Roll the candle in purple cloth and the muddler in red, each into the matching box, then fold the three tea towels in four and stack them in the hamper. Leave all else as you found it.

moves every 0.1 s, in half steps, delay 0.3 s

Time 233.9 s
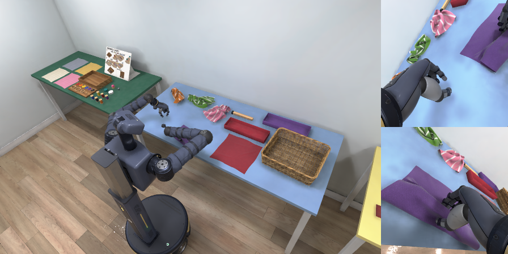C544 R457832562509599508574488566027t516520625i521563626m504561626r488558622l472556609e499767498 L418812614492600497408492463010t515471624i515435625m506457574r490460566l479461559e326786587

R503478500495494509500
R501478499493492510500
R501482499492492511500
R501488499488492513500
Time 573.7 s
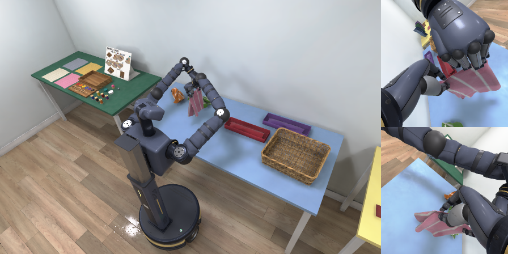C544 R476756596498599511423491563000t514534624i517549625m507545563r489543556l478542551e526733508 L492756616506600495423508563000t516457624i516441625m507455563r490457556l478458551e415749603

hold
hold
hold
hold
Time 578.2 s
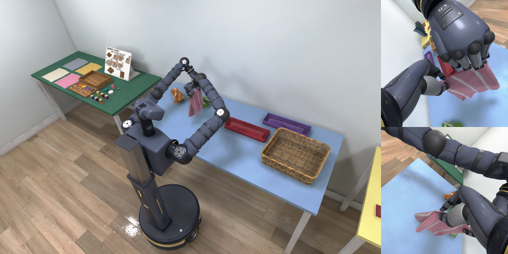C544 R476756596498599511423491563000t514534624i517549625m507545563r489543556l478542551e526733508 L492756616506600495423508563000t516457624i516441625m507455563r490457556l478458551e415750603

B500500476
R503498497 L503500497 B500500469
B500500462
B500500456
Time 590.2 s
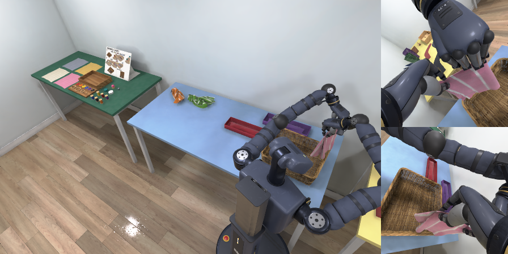C544 R667756474501599511447491585000t513534624i517549625m507545563r489543556l478542551e686733375 L689756488505600492448509585000t516457624i516441625m507455563r490457556l478458551e611750501

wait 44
R511500483500496500500 L508500486500496500500
R521500467500494500500 L516500471500494500500
R527500457500492500500 L521500464500492500500
R529500456500492500500 L522500466500492500500
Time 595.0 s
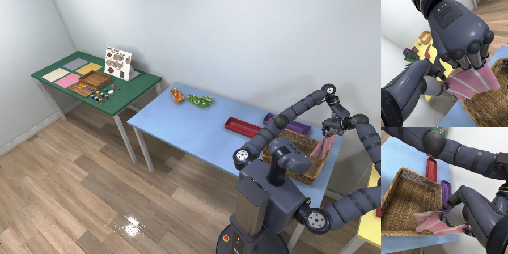C544 R667756474501599511447491585000t513534624i517549625m507545563r489543556l478542551e686733375 L689756488505600492448509585000t516457624i516441625m507455563r490457556l478458551e611750501

R526500458500492500500 L519500466500490500500
R525502460500490500500e508510469 L518500467500490500500
R525502460499490501500e506508470 L516502469500490500500
R525502460499490501500 L516502469500490500500
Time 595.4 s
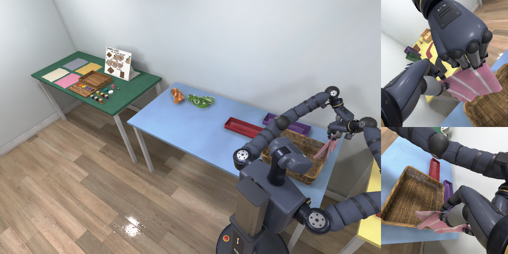C544 R673756466501599511443491582000t513534624i517549625m507545563r489543556l478542551e689736369 L693756481505600493443509582000t516457624i516441625m507455563r490457556l478458551e613751499

R521502464500488500500 L514504471500488500500
R516504469500488500500 L511504474500488500500
R509504476500488500500 L505504480499488499500
R504506482499488499500 L501506484499488499500
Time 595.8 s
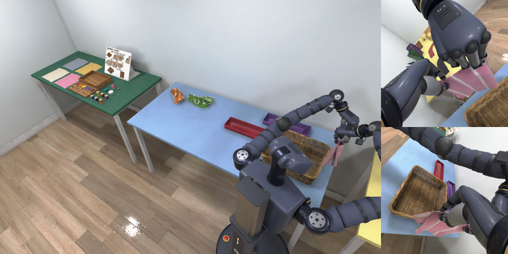C544 R678757458500599511437491577000t513534624i517549625m507545563r489543556l478542551e690738362 L697756474505600493437509577000t516457624i516441625m507455563r490457556l478458551e615751497

R500518486497490497500 L497516492500490500500
R496530490496492496500 L494530494500492500500
R494548492494492494500e504512496 L493548496500492500500
R494560494494490494500e504514493 L490560499500490500500
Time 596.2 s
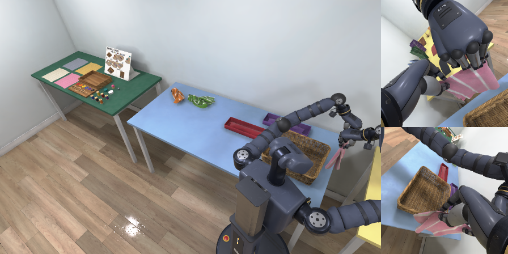C544 R680758452499599512430491571000t514534624i517549625m507545563r489543556l478542551e691741359 L698758470506600493430509571000t516457624i516441625m507455563r490457556l478458551e614754498

R494562494494490494500 L487562502500490500500e478544532
R494556497494492494500 L486556503500492500500e474538530
R490542502496496496500 L483542506
R486528509497498497500 L479530510499498501500
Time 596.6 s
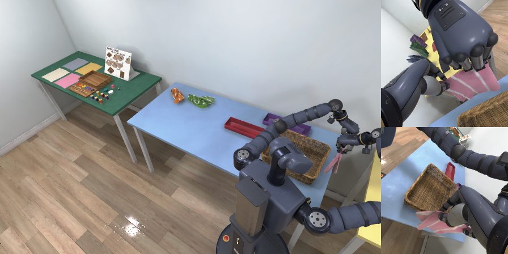C544 R679767450502600508426496567000t514534624i517549625m507545563r489543556l478542551e692744358 L697767469507600494426509566000t516457624i516441625m507455563r490457556l478458551e612762503

R479522516 L474520519
R469516523499500499500 L467516526501500501500
R458514532499500499500 L460514531
R453512538500500497500 L455512535501500501500
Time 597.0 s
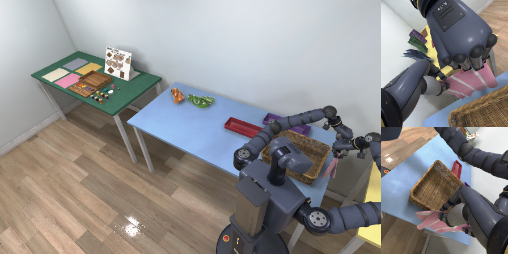C544 R678777450505600505423501564000t514534624i517549625m507545563r489543556l478542551e693747359 L693777470507600494423509563000t515457624i516441625m507455563r490457556l478458551e607769509

R450510541500500497500 L451510539500500503500
R447510541499500499500e490486543 L450510541500500503500
R447512541499500499500e488486544 L451512539
R448512539e487488546 L453512538501500501500
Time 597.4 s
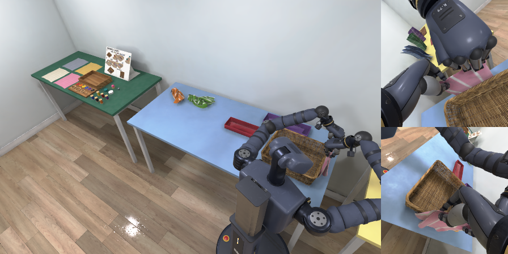C544 R670780457506600504423502564000t514534624i517549625m507545563r489543556l478542551e693747365 L685780477506600495423508563000t515457624i516441625m507455563r490457556l478458551e599773515

R451514536500500497500 L455512535
R457516533 L460516533500500503500
R462518530499500499500 L464520529501500504500
R467520526499500499500 L467520526
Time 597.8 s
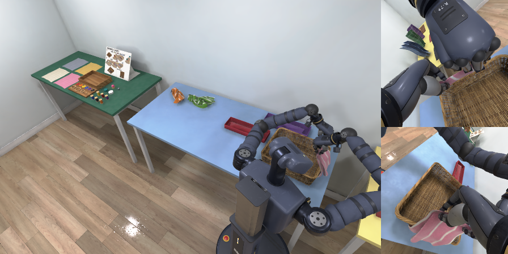C544 R659783466507600503423504564000t514534624i517549625m507545563r489543556l478542551e690744375 L675783485505600496423507563000t515457624i516441625m507455563r490457556l478458551e590776521

R468522525499500499500 L469522523503500503500e461506515
R469524523499500499500 L469522523
R469524523500500497500 L472524523
R472526523500500497500e486498529 L474526522501502504500
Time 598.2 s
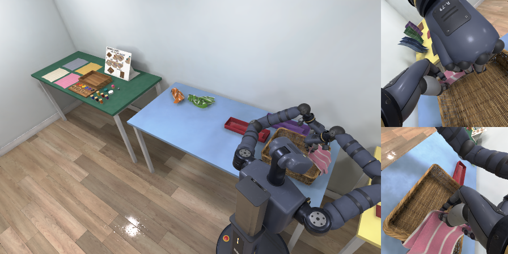C544 R650787472509600501423506564000t514534624i517549625m507545563r489543556l478542551e688744383 L667787492504600497423505563000t515457624i516441625m507455563r490457556l478458551e582779525

R475526520 L475526520
R476524519499500499500 L475526520
R476524516 L478524517501498501500
R478524517499500499500 L479522516
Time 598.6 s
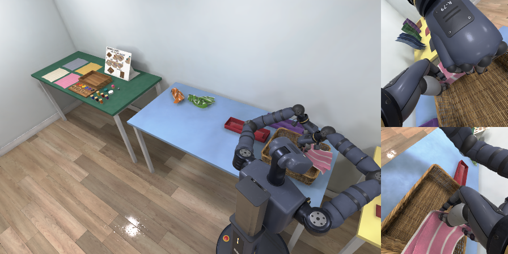C544 R644792477511599500423508563000t514534624i517549625m507545563r489543556l478542551e685744390 L660792497502600498423503564000t515457624i516441625m507455563r490457556l478458551e574781527

R479522516 L480522515501500501500
R482520513500500497500 L482520513
R490512507 L490512507501500501500
L497504503
